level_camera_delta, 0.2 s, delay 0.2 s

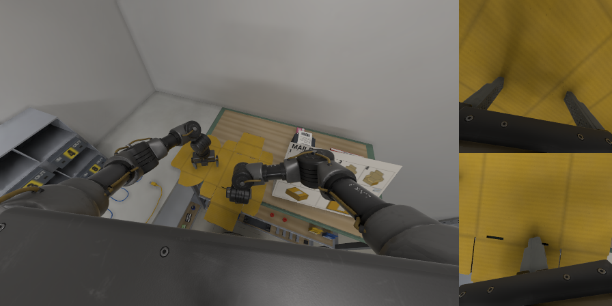R 43 761 270, 2 94 35, 100 -1 -5, 0. L -131 764 429, 0 100 1, 99 0 11, 110. Base. Head 7 56. Camera 787, 0 83 56, 100 0 0

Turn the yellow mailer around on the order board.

R501490490497500501501 L501500498500501500501 B500500500 E500499
